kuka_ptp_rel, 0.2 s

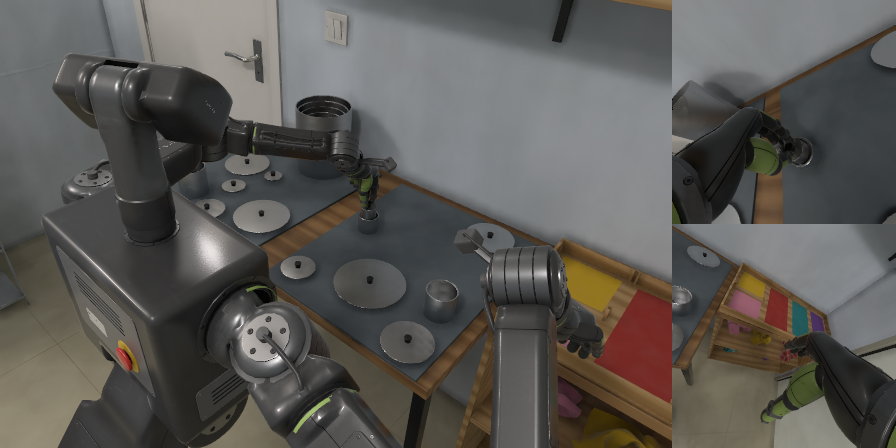R joints 115 104 -79 132 -97 93 -138, 311 -428 1070, 0 0 -100, 96 -29 0, 96, tips 15 -12 123, 21 106 124, 4 106 125, -13 107 122, -28 104 102. L joints 86 26 -93 75 51 -70 76, 650 141 895, 3 -3 -100, -95 -31 -2, 1, tips 15 -38 124, 24 -61 126, 6 -45 122, -10 -43 56, -22 -42 51. Torso joints 379. Base. Camera -213 -526 1611, 60 54 -59, 68 -74 2

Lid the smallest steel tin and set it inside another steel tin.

L: PTP_REL {A1 -0.27, A2 0.10, A3 -0.05, A4 -0.02, A5 -0.22, A6 0.26, A7 0.07}
L: GRIP(0.0)
